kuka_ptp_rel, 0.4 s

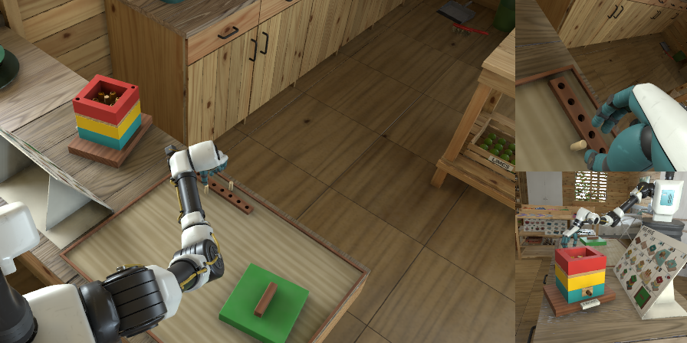R joints 29 37 69 16 -68 28, 530 -576 89, 0 0 -100, 78 -63 0, 28, tips 15 26 124, 23 68 125, 6 68 125, -10 40 67, -21 39 60. Torso joints 459. Base. Camera -464 -83 1288, 57 -39 -72, -47 -88 10

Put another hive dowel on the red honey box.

PTP_REL {A1 -0.18, A2 -1.76, A3 -4.18, A4 -1.42, A5 4.37, A6 -0.37}
GRIP(28.0)
